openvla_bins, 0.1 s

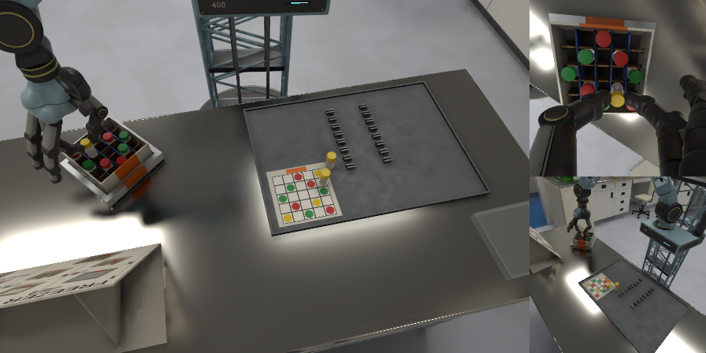R -389 -77 764, 0 60 80, -60 64 -48, 14, tips 0 -20 175, 30 94 176, 0 17 177, -30 95 177. Camera 1583, 0 -51 -86

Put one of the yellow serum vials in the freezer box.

128 130 129 134 127 129 0 128 128 128 128 128 128 128 128 128 128 128 128
